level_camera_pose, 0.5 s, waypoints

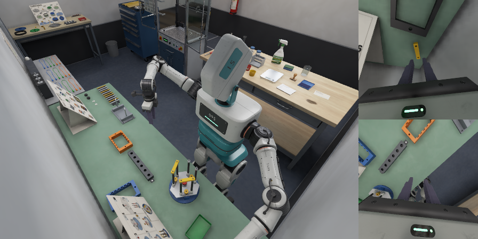R -168 825 819, 0 100 0, 22 0 98, 37. L 86 1020 -27, -20 87 -46, 92 0 -39, 30. Base. Camera 1935, 0 71 70, 100 0 0
R458706455500600500522500598037 L522755243480587454592500461030 B500500500

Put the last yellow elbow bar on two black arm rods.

L521765243
